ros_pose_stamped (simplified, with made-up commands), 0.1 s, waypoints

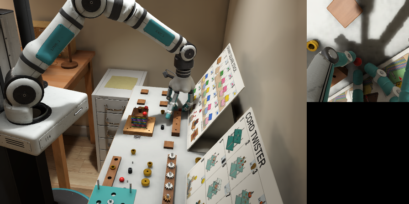R 504 382 22, 0 0 -100, 99 14 0, 23, tips 0 -19 147, 113 -36 129, 12 15 147, -11 16 146, -113 -36 129. Base. Camera 748 -686 658, -28 82 -49, 94 34 3
pose: {position: {x: 0.5045, y: 0.3822, z: 0.0217}, orientation: {x: -0.656, y: -0.755, z: -0.001, w: 0.000}}
gripper: {position: 0.0228}
thumb: {thumb_x: 0.0000, thumb_y: -0.0194, thumb_z: 0.1467}
index: {index_x: 0.1132, index_y: -0.0365, index_z: 0.1289}
middle: {middle_x: 0.0119, middle_y: 0.0154, middle_z: 0.1465}
ring: {ring_x: -0.0114, ring_y: 0.0157, ring_z: 0.1464}
little: {little_x: -0.1130, little_y: -0.0365, little_z: 0.1291}
base: {forward: 0.0000, left: 0.0000, turn_left: 0.000}

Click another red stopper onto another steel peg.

pose: {position: {x: 0.5046, y: 0.3820, z: 0.0180}, orientation: {x: -0.656, y: -0.755, z: -0.001, w: 0.000}}
gripper: {position: 0.0227}
thumb: {thumb_x: 0.0000, thumb_y: -0.0193, thumb_z: 0.1468}
index: {index_x: 0.1135, index_y: -0.0366, index_z: 0.1285}
middle: {middle_x: 0.0119, middle_y: 0.0153, middle_z: 0.1465}
ring: {ring_x: -0.0112, ring_y: 0.0157, ring_z: 0.1465}
little: {little_x: -0.1128, little_y: -0.0361, little_z: 0.1297}
base: {forward: 0.0007, left: 0.0002, turn_left: 0.000}
